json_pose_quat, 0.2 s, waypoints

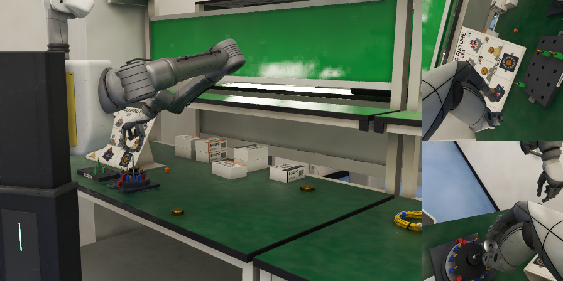R 452 -43 155, -4 0 -100, -11 99 0, 23, tips 15 31 134, 26 70 135, 7 70 135, -11 47 60. L 558 301 180, 44 26 -86, -64 76 -9, 10, tips 15 -32 134, 17 -70 135, 7 -47 80, -11 -44 71. Base. Camera -1227 -861 515, 94 28 -18, 28 -96 0
{"right": {"position": [0.452, -0.043, 0.155], "rotation": [0.020, 0.055, -0.998, 0.000], "gripper": 0.023, "thumb": [0.015, 0.031, 0.134], "index": [0.026, 0.070, 0.135], "middle": [0.007, 0.070, 0.135], "ring": [-0.011, 0.047, 0.060]}, "left": {"position": [0.558, 0.301, 0.180], "rotation": [0.259, -0.341, 0.902, 0.047], "gripper": 0.010, "thumb": [0.015, -0.032, 0.134], "index": [0.017, -0.070, 0.135], "middle": [0.007, -0.047, 0.080], "ring": [-0.011, -0.044, 0.071]}, "base": [0.000, 0.000, 0.000]}

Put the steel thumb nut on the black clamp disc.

{"right": {"position": [0.449, -0.045, 0.152], "gripper": 0.008, "thumb": [0.016, 0.042, 0.131], "index": [0.025, 0.063, 0.133], "middle": [0.007, 0.065, 0.133], "ring": [-0.011, 0.046, 0.060]}, "left": {"position": [0.559, 0.301, 0.180], "rotation": [0.260, -0.340, 0.902, 0.047], "thumb": [0.016, -0.032, 0.134], "index": [0.016, -0.070, 0.135]}}
